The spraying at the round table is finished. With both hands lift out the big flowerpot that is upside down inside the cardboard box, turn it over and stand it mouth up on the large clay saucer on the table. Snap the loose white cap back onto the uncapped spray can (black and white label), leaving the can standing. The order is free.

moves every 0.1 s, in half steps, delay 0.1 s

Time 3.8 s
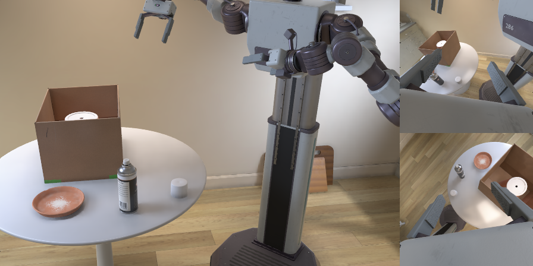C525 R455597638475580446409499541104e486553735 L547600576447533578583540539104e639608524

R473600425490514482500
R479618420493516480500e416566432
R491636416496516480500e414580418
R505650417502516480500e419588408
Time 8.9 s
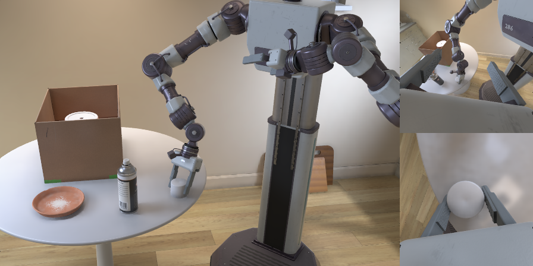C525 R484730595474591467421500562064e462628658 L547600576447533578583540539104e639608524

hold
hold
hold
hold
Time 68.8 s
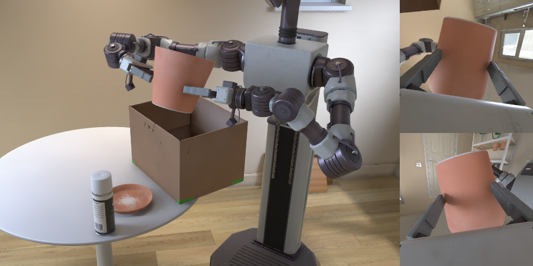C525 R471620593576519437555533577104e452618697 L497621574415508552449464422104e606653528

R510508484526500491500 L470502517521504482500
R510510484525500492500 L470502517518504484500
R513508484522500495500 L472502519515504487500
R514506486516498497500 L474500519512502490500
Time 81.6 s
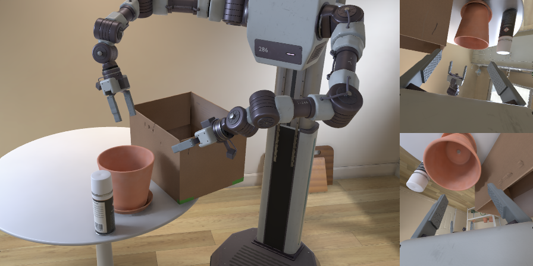C525 R441656597529592474533516593087e447566667 L495657552433555550438496422104e601613531

R570484493502472527496 L599486468e585486480
R572488492502472527500 L601486467
R572494489502472527496 L601486467
R571502487502472527500 L599486465
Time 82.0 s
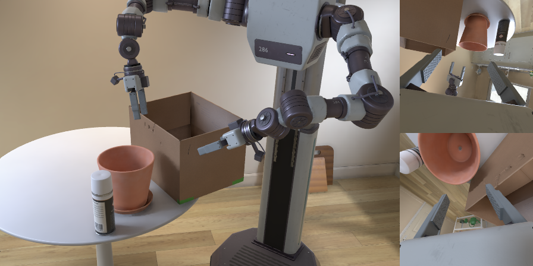C525 R454654596515597479511519597079e447563668 L515655545433555550438496422104e620611527

R569508489502472527496 L599486465
R569510489501472528500 L599486465
R568512490501472528496 L599486468
R568512490502472527500 L592488472
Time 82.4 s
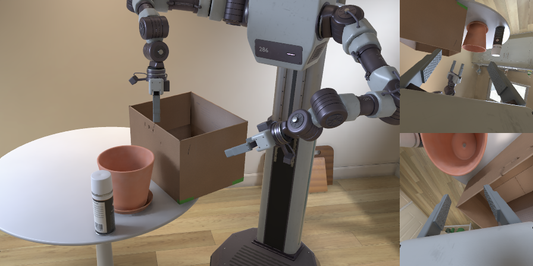C525 R468656593499598481488518598072e448561659 L534652538433555550438496422104e637607526

R568512490502472527496 L579488475
R566512488502472527500 L560492481
R566512488501472528496e545490370 L541494489
R565510487501472528500 L520496496
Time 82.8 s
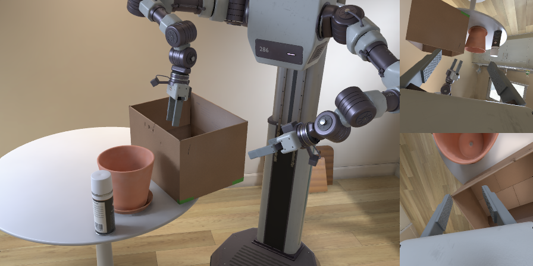C525 R481659590484597481467513593064e451560640 L549651533433555550438496422104e649603528

R568508487501472528497e586482345
R563510488502474524500e604486354 L501498502
R556508489501478523500e610488370
R542504493501484517500e596494406
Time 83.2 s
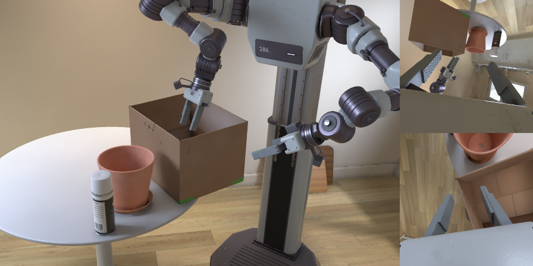C525 R494661587470593477448504585058e467557610 L551650532433555551438496422104e651602528

R528502499502490512500e569492439
R513502502501494507500e541498468
Re512498490
L498498504
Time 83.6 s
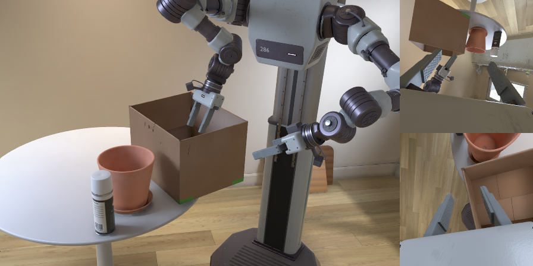C525 R499662586465590475442500581058e483556596 L551650532433555551438496422104e651602528

hold
hold
hold
hold
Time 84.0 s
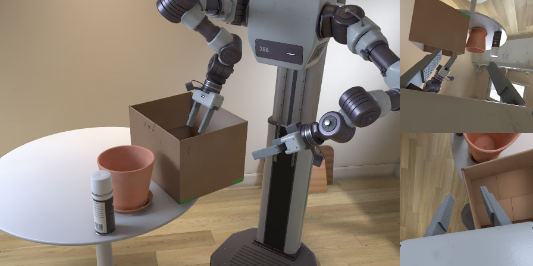C525 R499662586465590475442500581058e484555595 L551650532433555551438496422104e651602528

R498500504 L497500503
R495502507 L493500504
hold
hold
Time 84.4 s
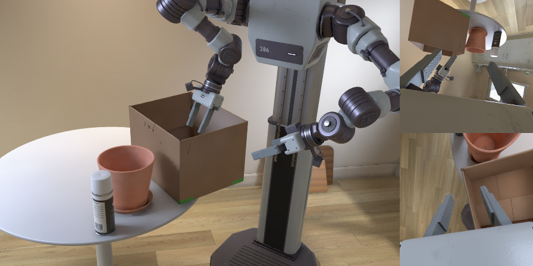C525 R498662586465590476442499581058e483556596 L550651532433555551438496422104e651602528

hold
hold
R500506503500500500503
R500518503500500500495
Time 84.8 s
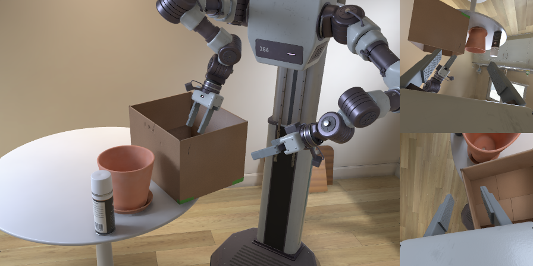C525 R498662586465590476442499581058e483556596 L550650532433555551438496422104e651602528

R498534504
R500548503500500500489
R500556503
R501558504499500498495
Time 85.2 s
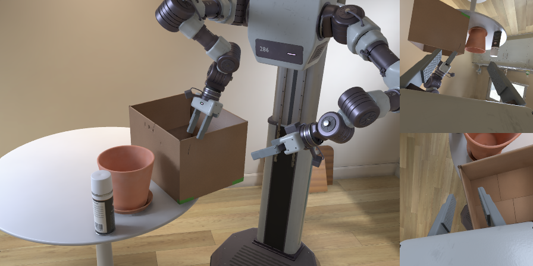C525 R498670586465590476442499582048e482562595 L550651532433555551438496422104e650602528

R501550504
R501540504
R501528504
R500518503
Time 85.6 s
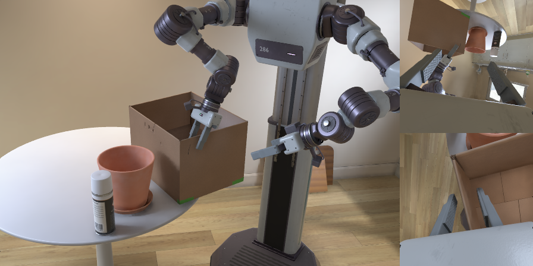C525 R498680586465591476442500582043e481573596 L550650532433555551438496422104e651602528

R500508503
R500502503500500500503
hold
R501498504500500500497
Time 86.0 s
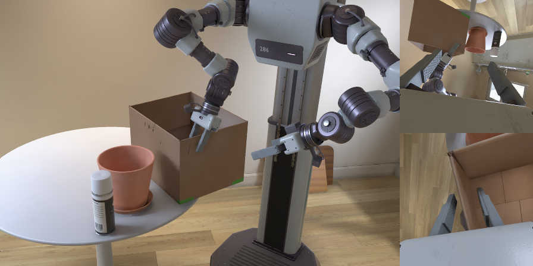C525 R498682586465591476442500582047e480576596 L550651532433555551438496422104e651602528

hold
hold
hold
hold
R500498503498500501460
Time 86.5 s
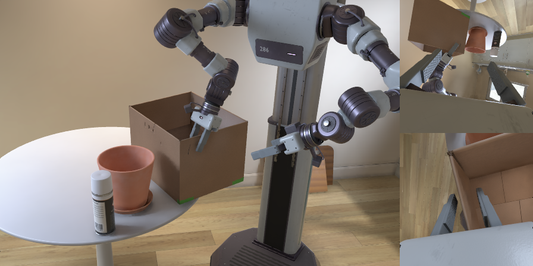C525 R498681587465591476442500582042e481576596 L550651532433555551438496422104e651602528

R500498503498500501460
R501500502500500500463
hold
hold
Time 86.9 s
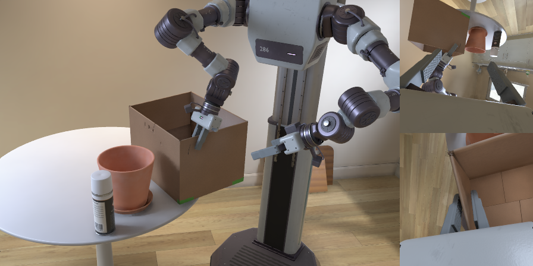C525 R498681586465590476442499582016e481576596 L550650532433555551438496422104e651602528

R500498506
hold
hold
L501498504
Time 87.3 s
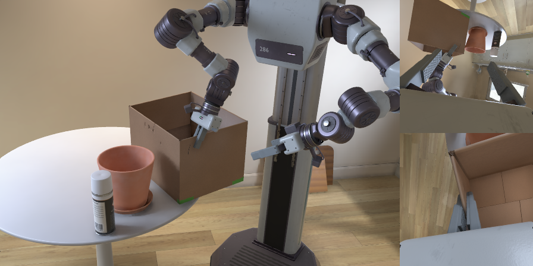C525 R498682586465590476442499581005e481576596 L550651532433555551438496422104e651602528

hold
hold
hold
R498498510
R493498516
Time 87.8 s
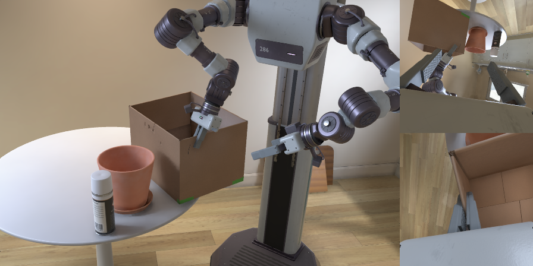C525 R498682587465590476442499582004e481576596 L550651532433555551438496422104e651602528

R486498527499498498500e482496516
R478498539e474498522 Le495496497
R470498554500496500500e460504536
R465498564500496500500e445510549
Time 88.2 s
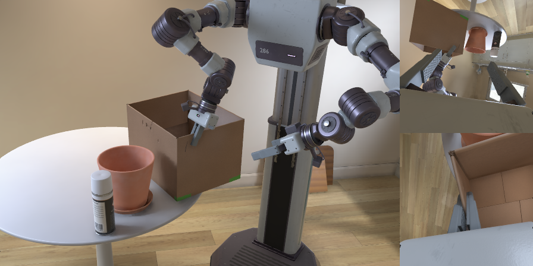C525 R495681592465590475441500581004e479576598 L550650532433555551438496422104e651603528

R457502570500496500500e438510563
R453498569500496500500e423514592
R448498565e407518629
R444498564e398524668
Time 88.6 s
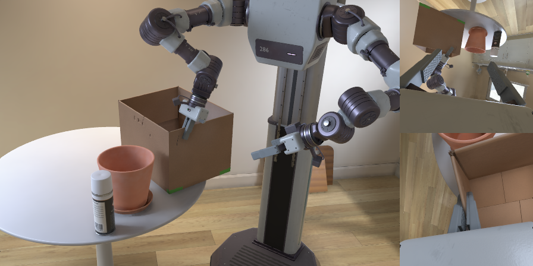C525 R486681605466590474439499579004e467578610 L550651532433555551438496422104e651602528

R441498561499500498500e411524707
R440498556499502498500e431526727
R435498550
R428498545499504498500
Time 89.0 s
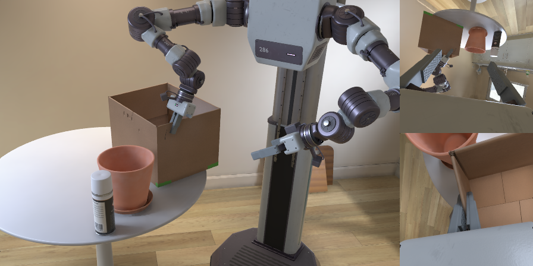C525 R474682616466590474438499579004e450583646 L550650532433555551438496422104e651602528

R426496539499506498500
R425496532
R424498525499508498500
R422498519500508500500
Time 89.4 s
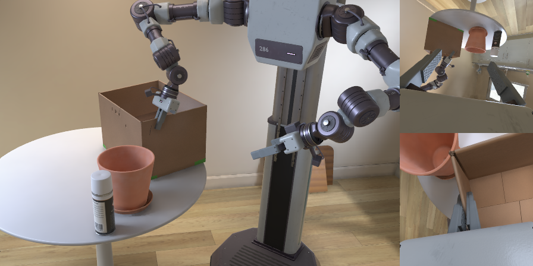C525 R459681624465590475441499581004e449582680 L550650533433555550438496422104e651602528

R419498516500508500500
R418496512498508501500
R418496509497510500500
R420498505500510500500
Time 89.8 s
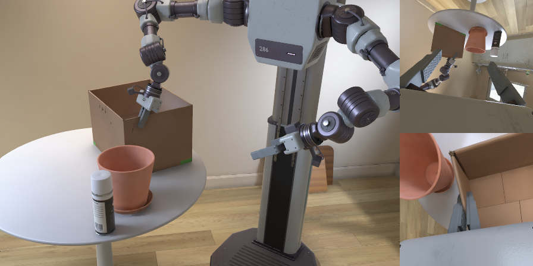C525 R442681626464590477446499584004e451579691 L550650532433555551438496422104e651602528

R421498499500510500500
R421498496500510500500
R421496494499510498500e493494477
R420496492499510498500e491494471
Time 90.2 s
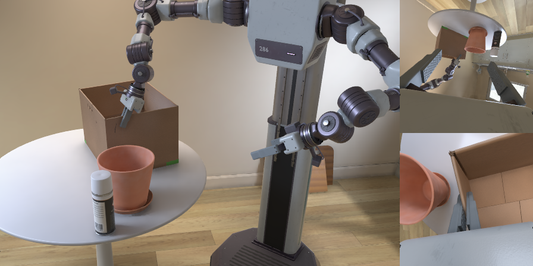C525 R425681626462590480452499588004e451579692 L550650532433555550438496422104e651602528

R420496489498512501500e490496464
R422496488500512500500
R420496486500512500500
R420496486500512500500
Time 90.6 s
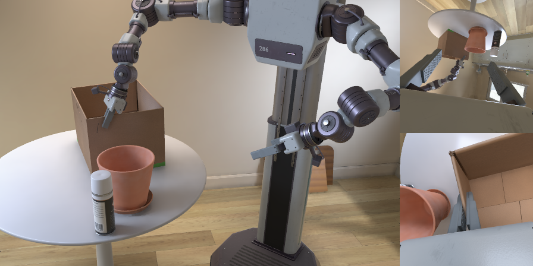C525 R409681624461591484460499592004e449578685 L550650532433555550438496422104e651601528

R423496484498512501500
R424496481498512501500
R424496478500512500500
R424496478500512500500
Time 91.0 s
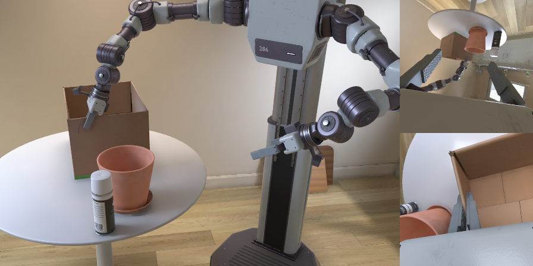C525 R392681620459591487469499595004e448579675 L550650533433555550438496422104e651601528

R426496481498512501500
R429496481498512501500
R439496484500510500500
R453496485500508500500
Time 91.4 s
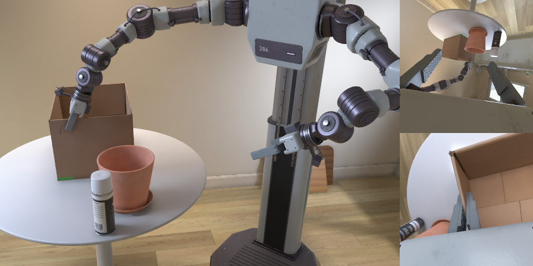C525 R377681616458590491478500598004e448583660 L550650532434555550438496422104e651601528

R468496490
R483496496498502501500
R494494500
hold
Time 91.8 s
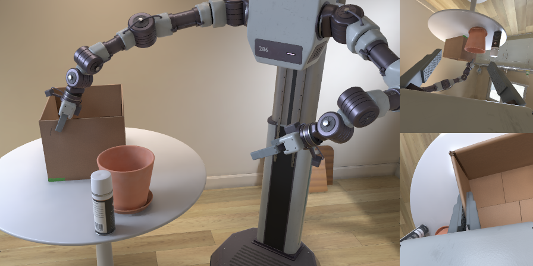C525 R370681614458590493482499598004e450589647 L550651532434555551438496422104e651601528

hold
hold
hold
R504498502500500500532
hold
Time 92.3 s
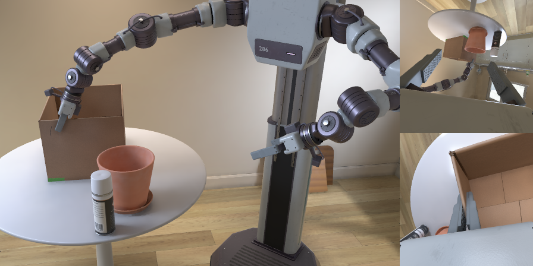C525 R370681614458590493482500598004e451589646 L550650532433555550438496422104e651601528

hold
hold
hold
hold
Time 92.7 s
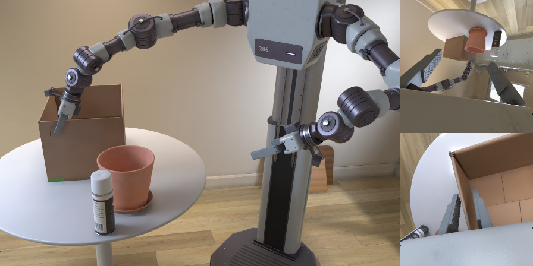C525 R370681614458590493482499598031e451589645 L550650532434555551438496422104e651601528

hold
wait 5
R508494501
hold
hold
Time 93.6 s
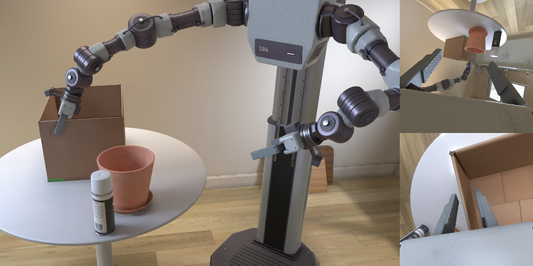C525 R370681614458590492482500598036e451589646 L550650532434555551438496422104e651601528

hold
R505488503500500500505
R505476503500500500507
R505452503
R508434501498500501515
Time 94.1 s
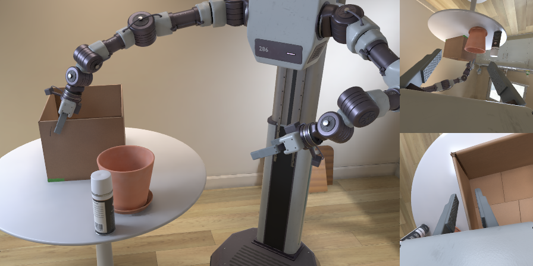C525 R370679614458590493482499598036e450587647 L550651532434555551438496422104e651601528

R514424501
R526426496500500500518
R546440487
R570458477500502500508e495462528
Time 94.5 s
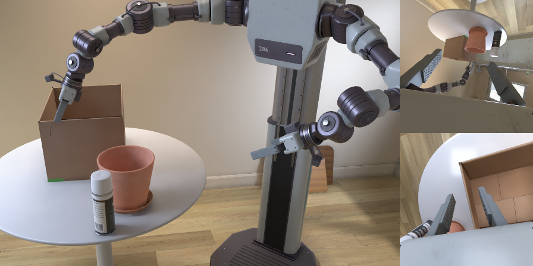C525 R373665614457590492482500598056e447576656 L550650533434555551438496422104e651601528

R592480472
R606494467500502500509
R612502465498502501500
R614502464500504503509
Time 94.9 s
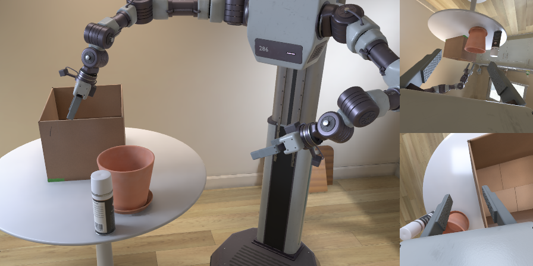C525 R389660608457590493483500599069e447571663 L550650532433555551438496422104e651601528

R615504463
R617504461500502500508e502496456
R616510464500502500500
R616516467500502500506
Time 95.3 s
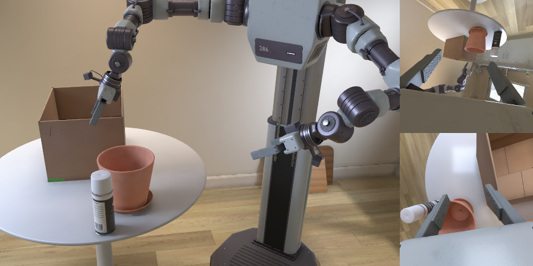C525 R411661601455589493485500599082e447570660 L550650533434555551438496422104e651601528

R613528472500502500500
R610534475500502500504e516506413 Le495500497
R611542479e524498398
R607544480501502502504e531502392 Le493506498
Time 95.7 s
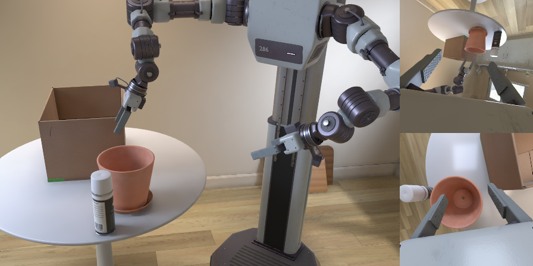C525 R434666595454589493486501599092e449572648 L550650532434555551438496422104e651601528

R608546482e537518392
R608544479500502500504e547518389
R608550485500502500500e559524387
R604546483500502500503e570522388
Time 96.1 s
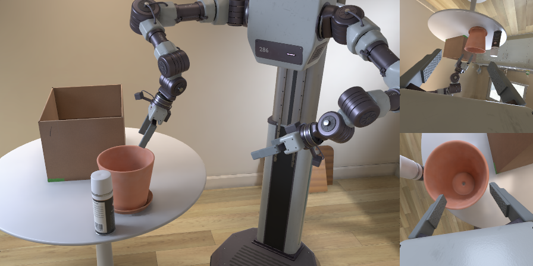C525 R455675590453588494487500599100e456574626 L550651532434555551438496422104e651602528

R592552485501502504500e579542396
R573558488499502508500e584556410
R548568491497502515500e586570425
R525576495497500521500
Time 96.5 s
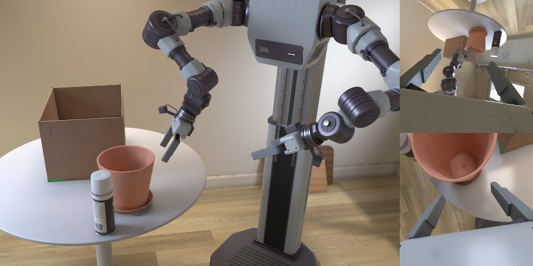C525 R473686587450587495488500599103e471581605 L550651532433555551438496422104e651602528

R507584499496500527500
R497586503496500529500
R493580504496500529500
R493566504496500527500
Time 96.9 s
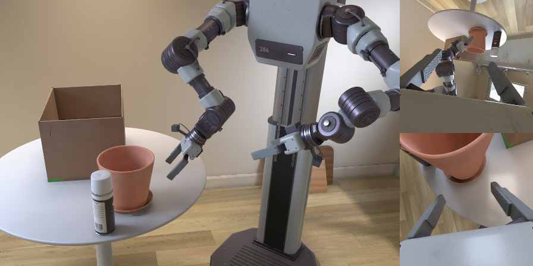C525 R476702585436577493489500599103e488600596 L550651532433555551438496422104e651602528

R494548502497500518500
R495530504498498513500
R495512504
R498504504
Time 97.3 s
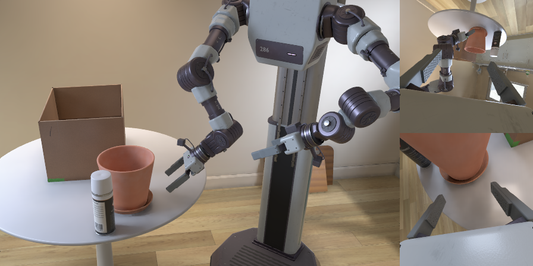C525 R475713585426567492489500599103e499614597 L550650532433555551438496422104e651602528

hold
hold
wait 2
R498498504
R495500504
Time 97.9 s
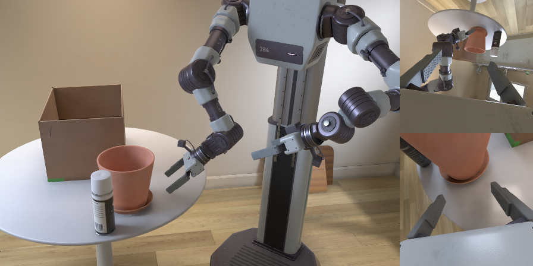C525 R475714585426566491488500599103e500615597 L550651532433555551438496422104e651602528

R494500502
hold
hold
hold
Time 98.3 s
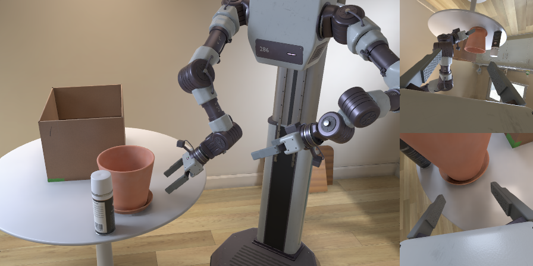C525 R474714585426566491488500599103e500615597 L550651532433555551438496422104e651602528

R494506502
R488514502
R480528501e490520519
R474540501e486530530
R469548500e483536536
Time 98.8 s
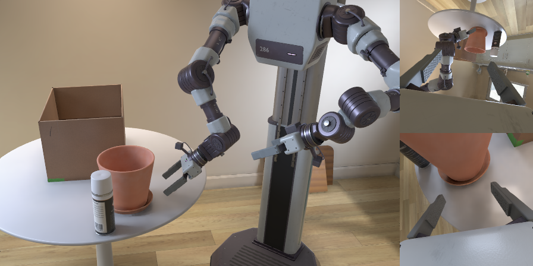C525 R472717585426566491488500599103e499617599 L550651532433555551438496422104e651602528

R465548499e484534537
R462538498e482526534
R460528500e479516528
R459516498e475508524
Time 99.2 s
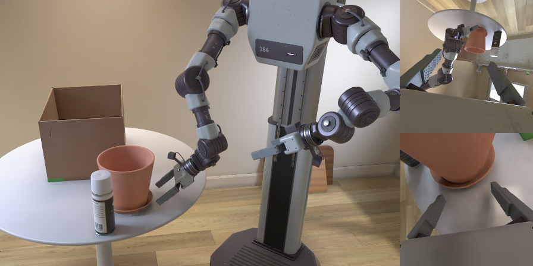C525 R465726584425566492489500599103e496624606 L550650532433555551438496422104e651602528

R456508498e471500522
R452502499499498498500e467494523
R446500501500496500500e464492523
R439498499500496500500e464492523
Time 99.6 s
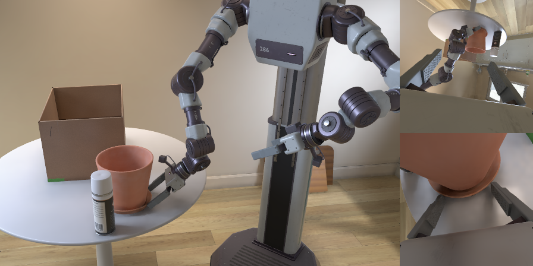C525 R457729584426567491488500599103e491625611 L550650532433555551438496422104e651602528

R438498498498496501500e468494522
R438496498498498501500e473494520
R439496499498498501500e476496521
R439494499498498501500e478498521
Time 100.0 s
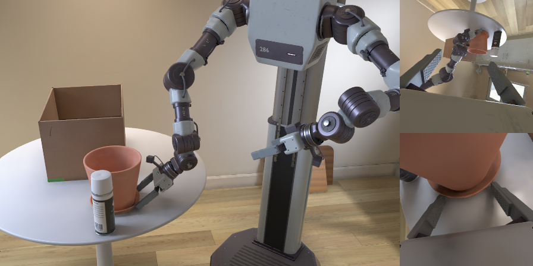C525 R446729583427567489485500599103e484623615 L550651532433555551438496422104e651602528

R439494499498498501500e481500521
R442494500498498501500e484502521
R442494500500498503500e487504522
R442494500500496503500e490506519
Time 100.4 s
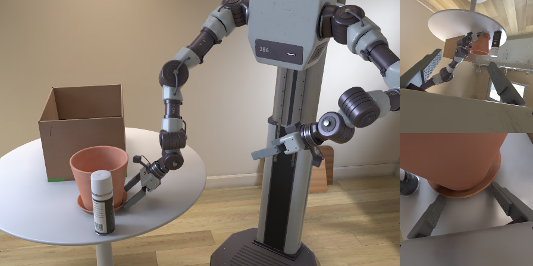C525 R435729582427567487482500598103e479622620 L550650532433555551438496422104e651602528

R442494500e494508518
R442494500497498503500e499508517
R442494500497498503500e502512514
R442494500497498503500e506516513
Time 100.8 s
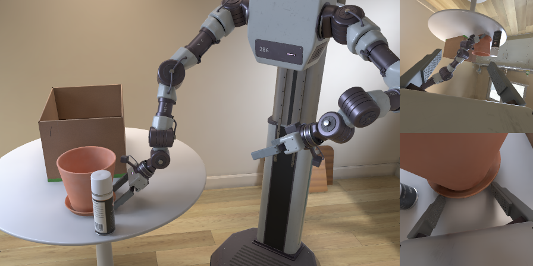C525 R424729581427567486480499598103e477623624 L550650532433555551438496422104e651602528

R442494500498498501500e512520508
R440494501498498501500e523524502
R445494500497496503500e538530492
R455492499e552538487
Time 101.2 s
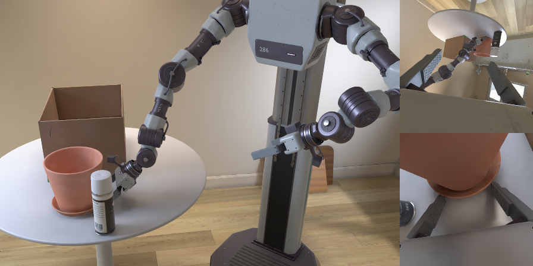C525 R413729581428568484477499597103e478627626 L550650532433555551438496422104e651602528

R472492492496498501500e556540489
R483492499498500501500e544534494
R494492508e526518496
R498492513e510506499
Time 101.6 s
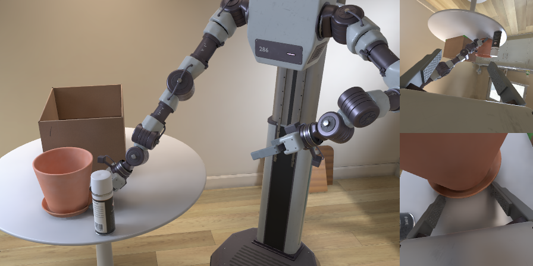C525 R406729579429568482476500597103e487633624 L550651532433555551438496422104e651602528

Re501502502
R499494508
hold
hold
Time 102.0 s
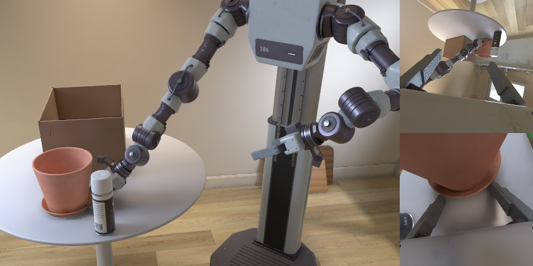C525 R405729580428567482475500597103e489634624 L550651532433555551438496422104e651602528

R501492507
R504490505500502503500e471486509
R511488509e441470526
R524484516
